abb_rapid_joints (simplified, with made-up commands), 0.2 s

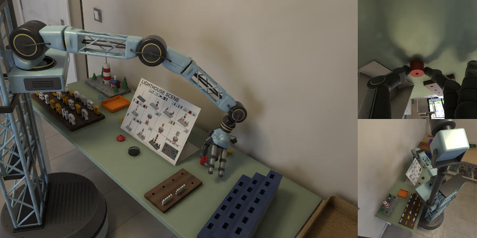R joints 15 85 -9 42 -3 77 73, 792 -291 31, -44 -6 -90, 2 -100 6, 31, tips 0 -30 176, 30 121 161, 0 25 178, -30 123 158. Torso joints 640. Base. Camera 331 -1312 951, 24 81 -54, 97 -24 8
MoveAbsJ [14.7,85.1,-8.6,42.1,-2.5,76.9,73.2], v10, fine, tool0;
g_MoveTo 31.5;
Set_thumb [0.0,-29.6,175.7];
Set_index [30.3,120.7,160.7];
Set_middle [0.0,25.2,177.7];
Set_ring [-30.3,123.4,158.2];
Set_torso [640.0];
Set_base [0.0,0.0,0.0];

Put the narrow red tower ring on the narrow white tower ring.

MoveAbsJ [14.5,80.8,-8.9,45.8,-2.5,77.2,72.8], v200, fine, tool0;
g_MoveTo 15.9;
Set_thumb [0.0,-22.6,174.0];
Set_index [30.3,112.6,166.6];
Set_middle [0.0,14.0,174.5];
Set_ring [-30.3,114.0,166.1];
